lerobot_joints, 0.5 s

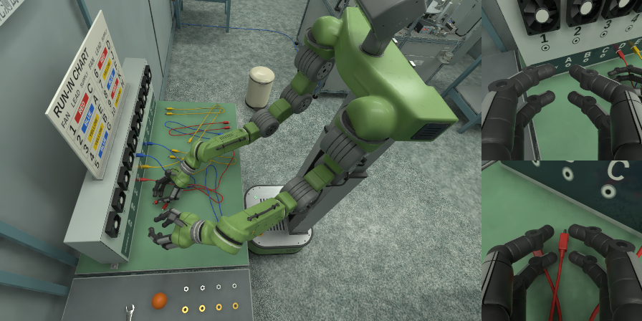R joints -29 8 41 46 22 -48 91, 665 161 29, 65 49 -58, 60 -80 0, 15, tips 18 -16 147, 18 16 147, -18 16 147, -18 -14 146. L joints 33 -18 88 47 71 -95 72, 619 348 217, 78 -28 -56, -34 -94 0, 15, tips 18 16 146, 18 -16 147, -18 -16 147, -18 16 146. Torso joints 698. Base. Camera 473 593 941, -13 -55 -82, -99 7 11
{"right_j1.pos": -29.2, "right_j2.pos": 8.0, "right_j3.pos": 40.8, "right_j4.pos": 46.3, "right_j5.pos": 22.2, "right_j6.pos": -48.0, "right_j7.pos": 90.7, "right_grip.pos": 12, "right_thumb_x.pos": 18.4, "right_thumb_y.pos": -15.8, "right_thumb_z.pos": 146.5, "right_index_x.pos": 18.4, "right_index_y.pos": 15.5, "right_index_z.pos": 146.7, "right_middle_x.pos": -18.4, "right_middle_y.pos": 16.0, "right_middle_z.pos": 146.8, "right_ring_x.pos": -18.4, "right_ring_y.pos": -13.7, "right_ring_z.pos": 145.9, "left_j1.pos": 32.8, "left_j2.pos": -18.0, "left_j3.pos": 88.5, "left_j4.pos": 46.8, "left_j5.pos": 70.6, "left_j6.pos": -94.5, "left_j7.pos": 72.5, "left_grip.pos": 12, "left_thumb_x.pos": 18.4, "left_thumb_y.pos": 15.5, "left_thumb_z.pos": 146.4, "left_index_x.pos": 18.4, "left_index_y.pos": -15.6, "left_index_z.pos": 146.6, "left_middle_x.pos": -18.4, "left_middle_y.pos": -15.6, "left_middle_z.pos": 146.5, "left_ring_x.pos": -18.4, "left_ring_y.pos": 15.8, "left_ring_z.pos": 146.4, "t1.pos": 698.5, "forward.pos": 0.0, "left.pos": 0.0, "turn_left.pos": 0.0}

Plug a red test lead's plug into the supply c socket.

{"right_j1.pos": -29.2, "right_j2.pos": 8.5, "right_j3.pos": 40.2, "right_j4.pos": 45.9, "right_j5.pos": 22.0, "right_j6.pos": -47.3, "right_j7.pos": 90.4, "right_grip.pos": 11, "right_thumb_x.pos": 18.4, "right_thumb_y.pos": -14.3, "right_thumb_z.pos": 146.5, "right_index_x.pos": 18.4, "right_index_y.pos": 14.1, "right_index_z.pos": 146.7, "right_middle_x.pos": -18.4, "right_middle_y.pos": 14.4, "right_middle_z.pos": 146.8, "right_ring_x.pos": -18.4, "right_ring_y.pos": -15.0, "right_ring_z.pos": 147.0, "left_j1.pos": 32.8, "left_j2.pos": -17.9, "left_j3.pos": 88.4, "left_j4.pos": 46.6, "left_j5.pos": 70.5, "left_j6.pos": -94.5, "left_j7.pos": 72.5, "left_grip.pos": 12, "left_thumb_x.pos": 18.4, "left_thumb_y.pos": 15.7, "left_thumb_z.pos": 147.2, "left_index_x.pos": 18.4, "left_index_y.pos": -15.8, "left_index_z.pos": 146.7, "left_middle_x.pos": -18.4, "left_middle_y.pos": -15.5, "left_middle_z.pos": 146.6, "left_ring_x.pos": -18.4, "left_ring_y.pos": 16.1, "left_ring_z.pos": 146.3, "t1.pos": 698.3, "forward.pos": 0.0, "left.pos": 0.0, "turn_left.pos": 0.0}
